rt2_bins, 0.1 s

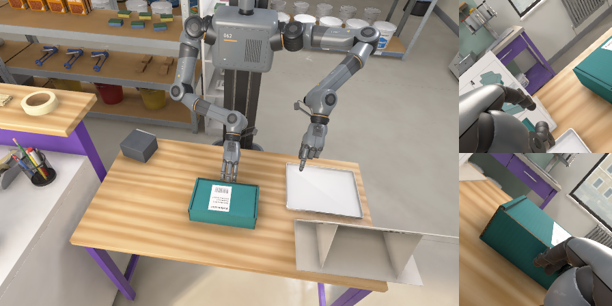R 582 25 845, 20 -1 -98, 98 -1 20, 96, tips 17 -13 122, 29 105 124, 6 107 125, -18 107 121. L 587 295 993, 9 -2 -100, -99 10 -9, 3, tips 35 -56 109, 29 -110 121, 6 -41 64, -13 -37 59. Base. Camera 1311 75 1752, -68 -6 -73, -13 99 3

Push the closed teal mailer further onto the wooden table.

0 139 128 127 128 128 128 0 128 128 128 128 128 128 128 128 128 128 128 128 128 128 128 128 128 128 247 128 128 128 128 128 128 128 128 128 128 128 128 128 128 128
